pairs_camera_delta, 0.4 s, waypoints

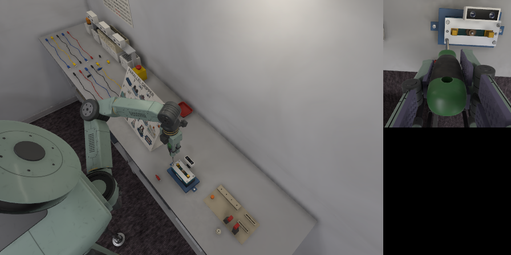R -88 96 992, -3 60 80, 69 59 -41, 30. Base. Camera 1094, 3 -59 -81

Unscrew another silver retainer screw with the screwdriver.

position x=+0 y=+0 z=+0 rotation rx=-1.5 ry=+30.0 rz=+40.6 grip=-30 | base forward=+0 left=+0 turn_left=+0.0
